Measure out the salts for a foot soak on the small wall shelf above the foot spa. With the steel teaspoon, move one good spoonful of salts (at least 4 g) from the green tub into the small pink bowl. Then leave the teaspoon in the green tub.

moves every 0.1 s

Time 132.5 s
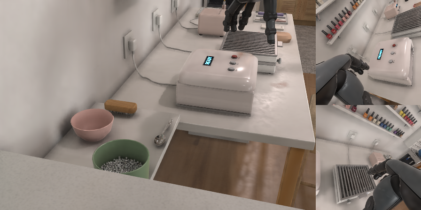C529 R619546547500600501453500588096t517487622i529606624m506607625r482607621e719510532 L559563459500600500547500412096t517513622i529394623m506393625r482393621e595574374

hold
Lm500502500
Lm500519499r501511502
Lm500544486r504542495
Li500501500m500556464r505563468
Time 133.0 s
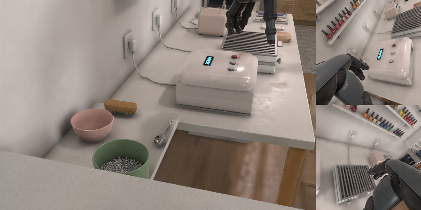C529 R618546547500600501453500588096t517487622i529606624m506607625r482607621e719510532 L559563458501600500547500412087t517513622i529394623m506425618r485421621e595574374

Lm500543457r504553450
Lm500520468r501526456
hold
Lm500502494r500501493
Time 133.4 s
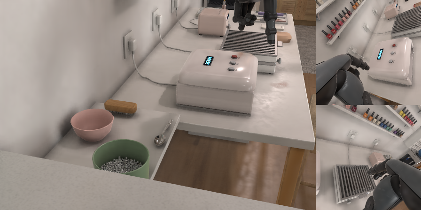C529 R619546547500600501453500588096t517487622i529606624m506607625r482607621e719510532 L559563458501600500547500412071t517513622i529395624m506456579r487461572e595574374

Li500501501m500500495r500499494
L497500499500498500500t500494502i499511502
L493501499500495501500t500489502i498517500r500499497
L486504498500491502500t500488502i499514499
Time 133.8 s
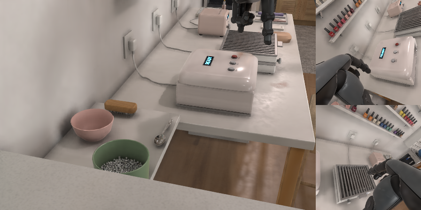C529 R619546547501600501453500588096t517487622i529606624m506607625r482607621e719510532 L556564458500600500552500415056t517505624i528409625m506456575r487460567e595574374

L480506497499487502500t500489500i499510493
L476508496499485502500t500490494i499510486
L475509496499484503500t500491491i499511486
L475510496499484503500t500489485i499510491
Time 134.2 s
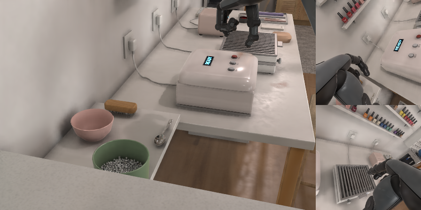C529 R618546547501600501453500588096t517487622i529606624m506607625r482607621e719510532 L546567457497600498570501429036t517492618i527423610m506456575r487460567e594572373

L475511496500484503500t500489488i499510497
L475513496500483503500t500489492i499510499
L475514496499483503500t500490497i499505500
L475516496499484504500t500490499i500505500
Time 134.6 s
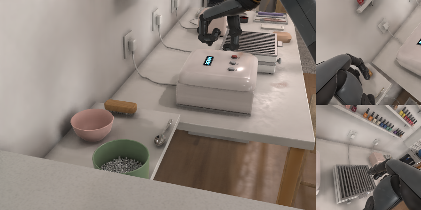C529 R618546547500600501453499588096t517487622i529606624m506607625r482607621e719510532 L534573455494600496586503449018t517479608i526433609m506456575r487460567e593571373

L475518496499484504500t500499499i500502499
L475522496499484503500t501494498i499509496m500500498r500500498
L475526496500484503500t500501500i500501500m500500501r500499500
L475532496500484503500t500498501m500500501r500500501e498501504
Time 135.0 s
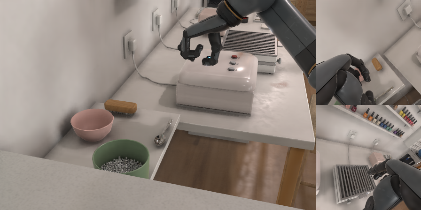C529 R618546547500600501453499588096t517487622i529606624m506607625r482607621e719510532 L523584454491599494596507472011t518474607i525438608m506456574r487459566e592571375

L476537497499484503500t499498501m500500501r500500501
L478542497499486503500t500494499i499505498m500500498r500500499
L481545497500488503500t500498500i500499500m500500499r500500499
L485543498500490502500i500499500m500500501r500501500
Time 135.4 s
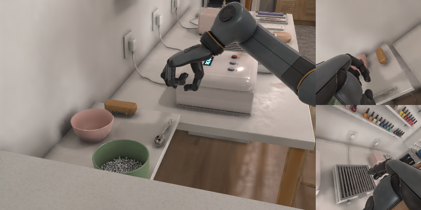C529 R618546547501600501453499588096t517487622i529606624m506607625r482607621e719510532 L513602452490599490599510493007t517471607i525438608m506456574r487460566e591573379

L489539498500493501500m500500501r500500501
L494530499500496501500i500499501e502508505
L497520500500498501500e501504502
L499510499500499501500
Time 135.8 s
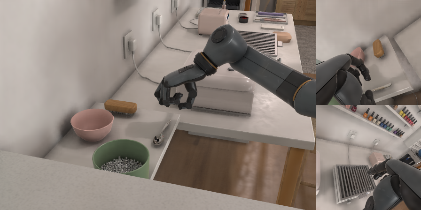C529 R618546547501600501453500588096t517487622i529606624m506607625r482607621e719510532 L510614452489599489599511499010t517472608i526435609m506456575r487460567e592577382

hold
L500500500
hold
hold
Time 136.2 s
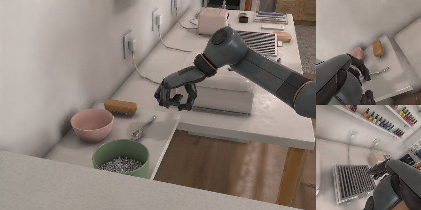C529 R618546547501600501453500588096t517487622i529606624m506607625r482607621e719510532 L510614452489599489599511499010t517472608i526435609m506456575r487460567e592577382

L497500501
L491501502500501500500
L484503504500503500500
L478506507500504500500
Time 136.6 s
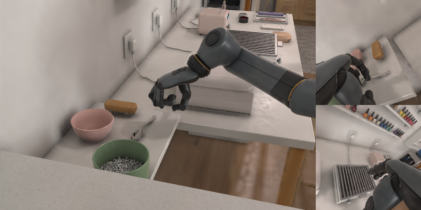C529 R619546547500600501453499588096t517487622i529606624m506607625r482607621e719510532 L505616454489599490599511496010t517472608i526435609m506456575r487460567e591577384

L476509507500504500500
L478510506500504500500
L484511505500503501500
L490512503501502501500
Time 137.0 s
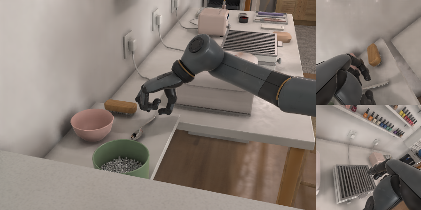C529 R618546547501600501453500588096t517487622i529606624m506607625r482607621e719510532 L496620456489599490599511491010t517472608i526435609m506456575r487460567e588577391

L495513501
L499513500
L500511500
L500509500
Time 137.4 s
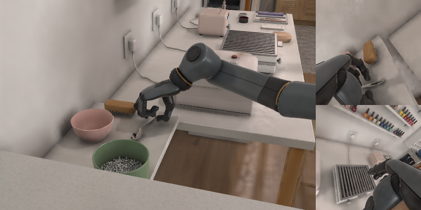C529 R618546547501600501453500588096t517487622i529606624m506607625r482607621e719510532 L495626456488599491599511491010t517472608i526435609m506456575r487460567e588579393

L500508501
L500507500
L501505500
hold
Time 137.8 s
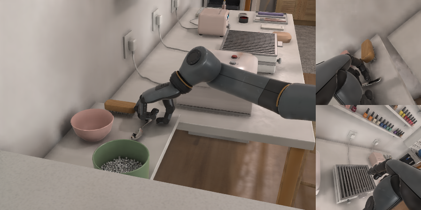C529 R619546547500600501453499588096t517487622i529606624m506607625r482607621e719510532 L495627457488599491599511491009t517471607i526435609m506456575r487460567e589580393

L500504499
hold
Lt500501501
L499503500t500502501
L498501500t500501502i500501500
L497501501t500500501i500501499
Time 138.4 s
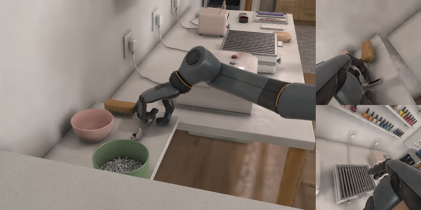C529 R619546547500600501453500588096t517487622i529606624m506607625r482607621e719510532 L495627457488599491599511491010t517472608i526436609m506456575r487460567e589580393

L496501501t501496499i500503498m500500498r500500498
Li500504498m500500497r500500497
Lt501496499i500503499m500500497r500500497
Lm500500497r500500497
L500500500t500499500m500500497r500500497
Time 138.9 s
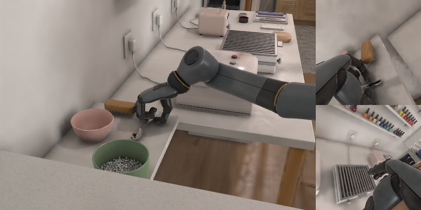C529 R618546547501600501453500588096t517487622i529606624m506607625r482607621e719510532 L494628457488599491599511491004t518468607i525440607m506456571r487459564e588580394

Lt500499500i500501500m500500497r500500497
Lt500498500i500502500m500500497r500500497
Lm500500497r500500497
Lt500498500i500502500m500500497r500499498
Lt500498500i500502500
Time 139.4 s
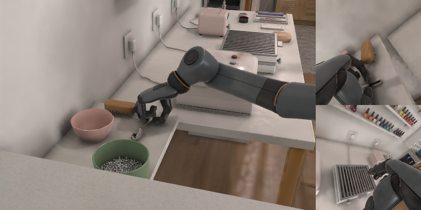C529 R618546547501600501453500588096t517487622i529606624m506607625r482607621e719510532 L494628457488599491599511491000t518466607i525442607m506456566r487459559e588580394

Lm500499498r500499499
Lt500498499i500502500r500499499
hold
Lt500498500i500502500
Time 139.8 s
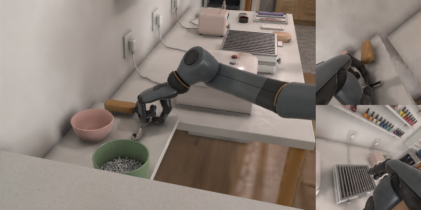C529 R618546547501600501453500588096t517487622i529606624m506607625r482607621e719510532 L494628457488599491599511491000t518464606i525444607m506455565r487458558e588580394

hold
Lt500498500
Li500502500
Lt500498499
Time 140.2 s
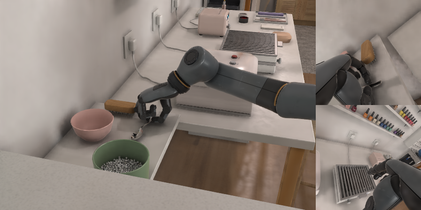C529 R619546547501600501453500588096t517487622i529606624m506607625r482607621e719510532 L494627457488599491599511491000t518463606i525444608m506455565r487458558e588580394

Li500503499
Lt500497500
hold
hold
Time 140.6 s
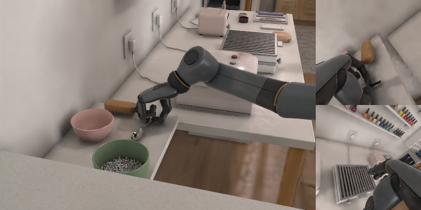C529 R619546547500600501453500588096t517487622i529606624m506607625r482607621e719510532 L494627457488599491599511491000t517463607i525444608m506455565r487458558e588580394

L500498500i500503498
L500496500
L500493500t501497499
L500490500
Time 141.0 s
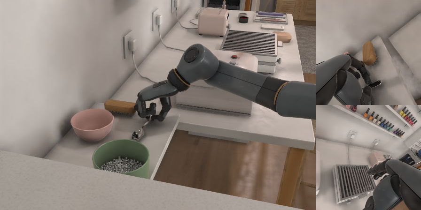C529 R618546547501600501453500588096t517487622i529606624m506607625r482607621e719510532 L494625457488599491599511491000t517463607i525444608m506455565r487458558e588579394

L500487500
L500485500e496491497
L500482500
L500480500
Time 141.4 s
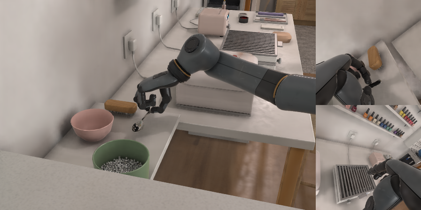C529 R618546547501600501453500588096t517487622i529606624m506607625r482607621e719510532 L494618457488599491599511491000t517463607i525444608m506455565r487458558e587576393

L500481500
L500484500
L500490500
L500495500
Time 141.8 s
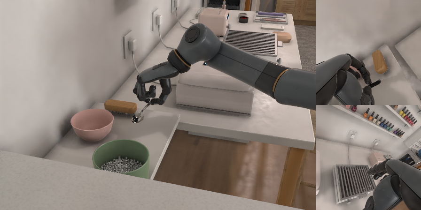C529 R618546547501600501453500588096t517487622i529606624m506607625r482607621e719510532 L494613457488599491599511491000t517463607i525444608m506455565r487458558e586574392

hold
hold
hold
L499498497500500499500
L498494492501499498500
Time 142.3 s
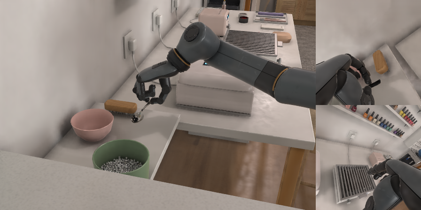C529 R618546547501600501453500588096t517487622i529606624m506607625r482607621e719510532 L494612456489599491599510491000t517463607i525444608m506455565r487458558e586574392

L496488483504497496500
L494483474507496494500
L491479467509495492500
L489477463510494491500
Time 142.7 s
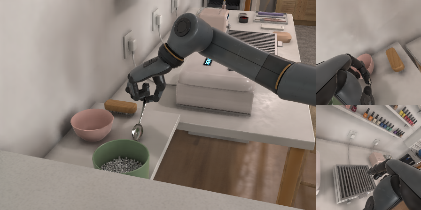C529 R618546547500600501453500588096t517487622i529606624m506607625r482607621e719510532 L490604445500600502600500498000t517463608i525444608m506455565r487458558e586571387

L489478462512494491500
L489480464513494491500
L489482467513494492500
L490484471513494494500
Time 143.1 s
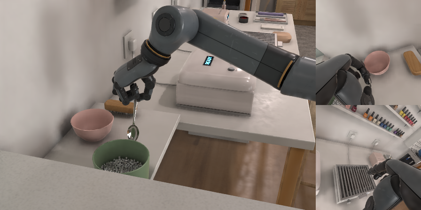C529 R618546547500600501453500588096t517487622i529606624m506607625r482607621e719510532 L486596430512597522599487505000t517463608i525445608m506455565r487458558e585567384

L491486474514494495500
L491486477514494496500
L492487481514494497500t502496498i500503500
L494489484514494498500
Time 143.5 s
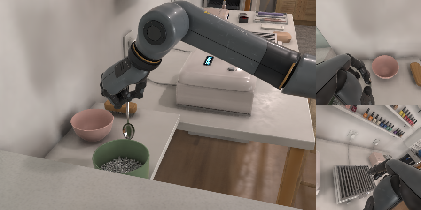C529 R618546547500600501453500588096t517487622i529606624m506607625r482607621e719510532 L482590422515589544597479510000t518463608i525445608m506455565r487458558e585565384

L495492487514494499500
L496495489515493499500
L496500490515493500500t501495497
L496506490515494501500
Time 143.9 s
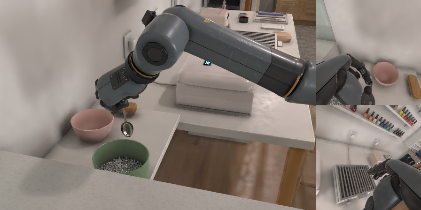C529 R619546547500600501453500588096t517487622i529606624m506607625r482607621e719510532 L480588418510576564596475514000t518463608i525445609m506455565r487458558e586567383

L497510491515494501500
L498513491515493501500
L498515492513494501500
L499515493512495502500
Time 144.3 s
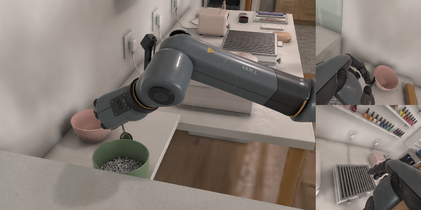C529 R618546547501600501453500588096t517487622i529606624m506607625r482607621e719510532 L478593414503560580595473517000t518462607i525444610m506455565r487458558e589574383

L499512495510496502500i500504497
L500509497507497501500
L500504499504498501500
hold
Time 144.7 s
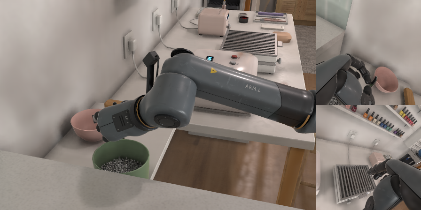C529 R618546547501600501453500588096t517487622i529606624m506607625r482607621e719510532 L478596413499552585594473518000t518462607i525444609m506455565r487458558e591578384

hold
hold
hold
L500493501
L499486503
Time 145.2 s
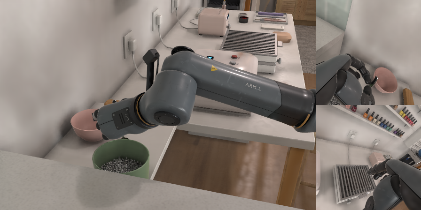C529 R618546547501600501453500588096t517487622i529606624m506607625r482607621e719510532 L477594414499553585594473519000t518462607i525444609m506455565r487458558e591578384

L499480504498501500500
L499478505495502499500
L500479507491504499500
L502481508488505499500
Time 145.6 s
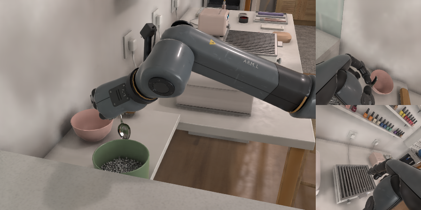C529 R618546547501600501453500588096t517487622i529606624m506607625r482607621e719510532 L477586416503561579595474517000t518462607i525444609m506455565r487458558e589573384

L503485508486506499500t500496499
L504489508485507499500
L504493507484507499500e494483497
L505495507485506499500
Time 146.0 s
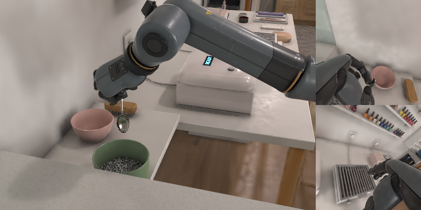C529 R618546547501600501453500588096t517487622i529606624m506607625r482607621e719510532 L480582419510578562596476514000t517463608i525444609m506455565r487458558e586566383

L505496506486506499500
L504497505488505499500
L502498503493503499500
L501499501
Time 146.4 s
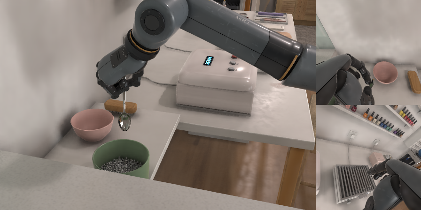C529 R618546547501600501453500588096t517487622i529606624m506607625r482607621e719510532 L481581420514586550597477511000t517463608i525445609m506455565r487458558e584561383

hold
hold
L499497494501499501500
L497495488
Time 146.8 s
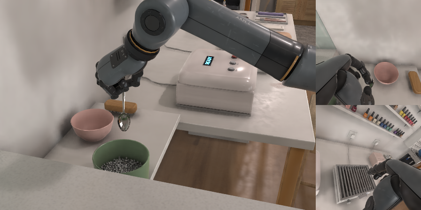C529 R618546547501600501453500588096t517487622i529606624m506607625r482607621e719510532 L481581418513585551597478512000t517463608i525445609m506455565r487458558e584561383

L497495480503498501500
L498497474504497501500
L500505472505496501500
L501512475506496502500
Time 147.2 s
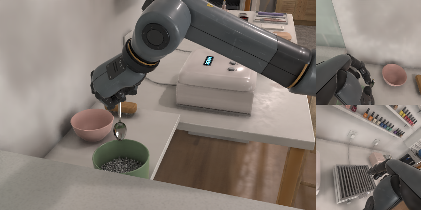C529 R618546547500600501453500588096t517487622i529606624m506607625r482607621e719510532 L480582408510582557596478515000t517463608i525445609m506455565r487458558e585562380

L501520483506496502500
L501524491505497502500
L501525496504497502500
L501523498503497502500
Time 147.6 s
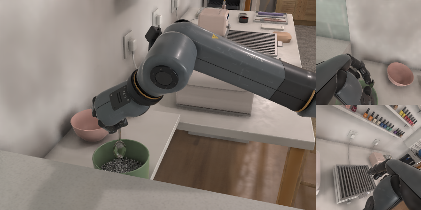C529 R618546547501600501453500588096t517487622i529606624m506607625r482607621e719510532 L479592404504577563596480518000t517463608i525445609m506455565r487458558e589569378

L501521499503498501500t502495497i500504499
L501518500503498501500
L501515502503498501500
L501512505502498501500
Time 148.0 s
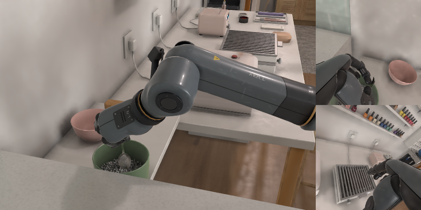C529 R618546547501600501453500588096t517487622i529606624m506607625r482607621e719510532 L480599405501575567596480520000t518462608i525444609m506455565r487458558e592574379

L500509508502498501500
L500508509503498501500
L500506510503498501500
L500505511502499501500
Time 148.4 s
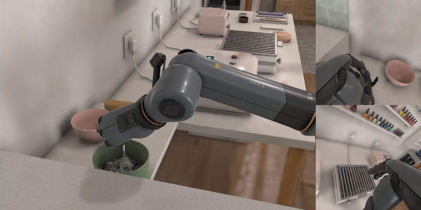C529 R619546547501600501453500588096t517487622i529606624m506607625r482607621e719510532 L480602409498572569596481522000t518462607i525444610m506455565r487458558e593578380

L500505511502499500500
L500505511502499500500
L500506510501499501500
L500506509t499498500i500503499
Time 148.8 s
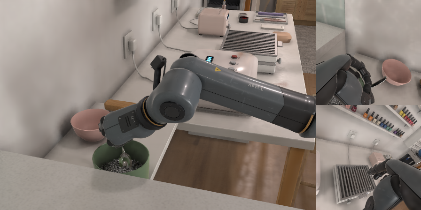C529 R618546547501600501453500588096t517487622i529606624m506607625r482607621e719510532 L479605414497571571595481523000t519459606i524447608m506455565r487458558e594581382

L500505508
L500505507501500500500i500502499
L500503504t500502500i500498499m500501502r500501502
L500501502t500508501i501492500m500501507r500501505
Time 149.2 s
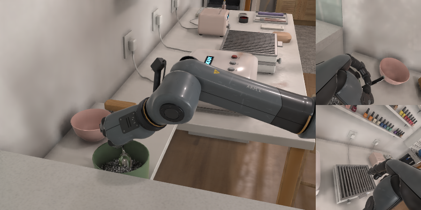C529 R618546547501600501453500588096t517487622i529606624m506607625r482607621e719510532 L479606416497570571595481523000t518460606i525447608m506456566r487458559e594582383

Lt500512501i501489501m500501508r500501505
Li501490501m500500507r500500506
Lm500500504r500501505
hold
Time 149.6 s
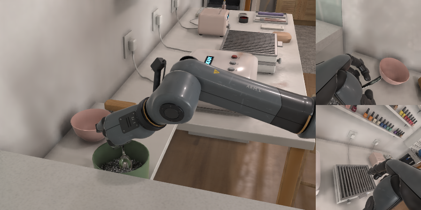C529 R618546547501600501453500588096t517487622i529606624m506607625r482607621e719510532 L479606416497570571595481523009t517471607i526436609m506456574r487459566e594582383

Lt500501500m500500501
hold
hold
hold
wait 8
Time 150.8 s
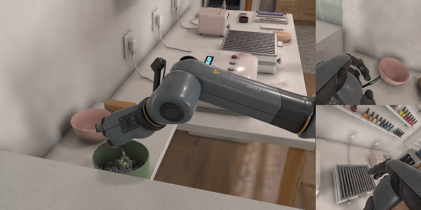C529 R618546547501600501453500588096t517487622i529606624m506607625r482607621e719510532 L479606416497570571595481523009t517471607i526435609m506456575r487460567e594582383

L500500501499496499500
L499500501497492499500
L498500502497490499500
L498500503497489498500
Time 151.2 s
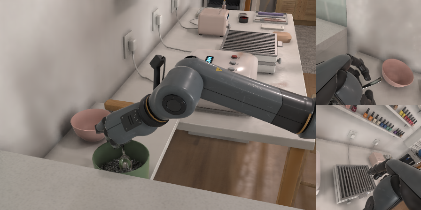C529 R618546547501600501453500588096t517487622i529606624m506607625r482607621e719510532 L479607416491572568592480533009t517472607i526435609m506456575r487460567e595583383

L498500503497489498500e500501501
L498501503497491498500
L499500501498495499500
hold
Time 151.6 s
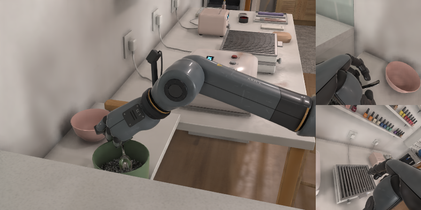C529 R618546547501600501453500588096t517487622i529606624m506607625r482607621e719510532 L478607417484575564586479546009t517472607i526435609m506456575r487460567e595584384

L500500500
hold
hold
hold
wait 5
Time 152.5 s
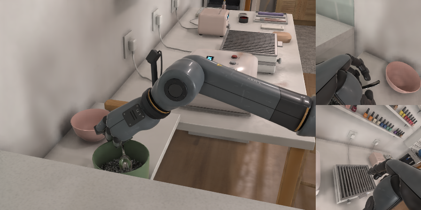C529 R618546547501600501453500588096t517487622i529606624m506607625r482607621e719510532 L477607417484575564586479546009t517472607i526435609m506456575r487460567e595584384

hold
hold
Lt500496500i500504500
Lt500495500i500505500
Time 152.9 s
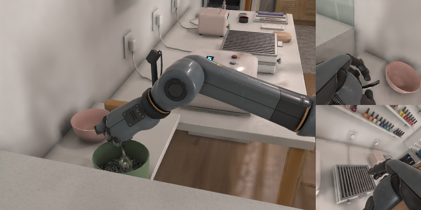C529 R618546547501600501453500588096t517487622i529606624m506607625r482607621e719510532 L477607417484575564586479546007t517470607i525437609m506456575r487460567e595584384

hold
Li500505500
Li500505500
Lt500499500i500505500
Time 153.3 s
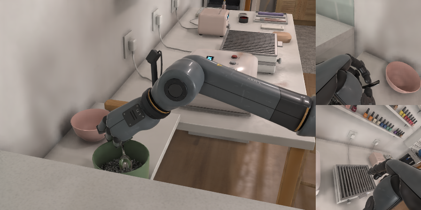C529 R618546547501600501453500588096t517487622i529606624m506607625r482607621e719510532 L477607417484575564586479546000t518466607i525443609m506456575r487460567e595584384

Lt500497500i500505500
Li500505500
Lt500500499i500501499
Lt501498498i500502497m500500498r500500498
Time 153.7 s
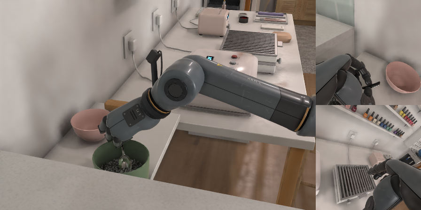C529 R618546547501600501453500588096t517487622i529606624m506607625r482607621e719510532 L477607417484575564586479546000t517466608i525446609m506456575r487460567e595584384

Lt501497498i500502497m500500497r500500497
Lt501496499i500504499
Li500503500m500500497r500500497
Lm500500497r500500497
